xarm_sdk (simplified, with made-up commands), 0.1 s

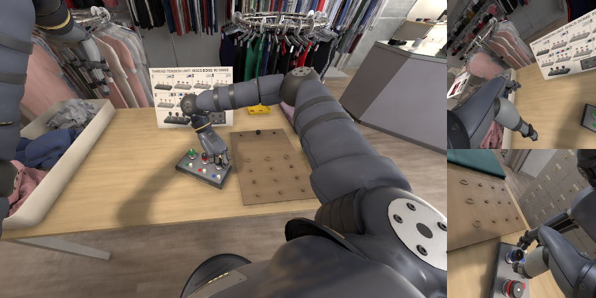R 444 -190 89, -1 1 -100, -96 -27 0, 33, tips 15 23 124, 24 71 125, 6 71 125, -10 40 66, -21 39 60. L 609 48 377, 0 0 -100, -100 0 0, 96, tips 15 12 123, 21 -106 124, 4 -106 125, -13 -107 122, -28 -104 102. Base. Camera 120 -37 544, 59 -32 -74, -47 -88 0
right.set_servo_cartesian([444.1, -189.8, 88.9, 179.7, 0.5, -74.5])
right.set_gripper_position(296)
right.move_thumb(14.9, 22.6, 124.4)
right.move_index(23.9, 70.8, 125.2)
right.move_middle(6.4, 71.2, 125.5)
right.move_ring(-9.9, 40.1, 66.2)
right.move_little(-21.3, 38.8, 59.6)
left.set_servo_cartesian([608.8, 47.6, 376.8, 179.9, 0.0, -89.9])
left.set_gripper_position(850)
left.move_thumb(15.0, 12.0, 123.1)
left.move_index(21.1, -105.6, 124.2)
left.move_middle(4.0, -106.2, 125.3)
left.move_ring(-12.6, -106.9, 121.5)
left.move_little(-28.1, -104.4, 102.2)
base.move(0.0, 0.0, 0.0)

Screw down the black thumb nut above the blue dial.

right.set_servo_cartesian([444.6, -190.8, 89.2, 180.1, 0.1, -67.1])
right.set_gripper_position(295)
right.move_thumb(14.8, 22.7, 124.3)
right.move_index(23.9, 70.6, 125.9)
right.move_middle(6.3, 71.2, 125.5)
right.move_ring(-9.9, 40.1, 66.3)
right.move_little(-20.9, 39.1, 59.6)
left.set_servo_cartesian([608.8, 47.1, 377.6, 179.9, 0.0, -90.0])
